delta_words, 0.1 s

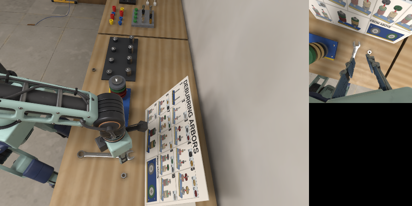R -71 620 200, 0 100 1, 55 1 -83, 43. Base. Camera 758, 7 83 56, 100 -9 0

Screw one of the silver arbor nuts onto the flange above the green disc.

R right 9 down 40 near 34 ccw 6
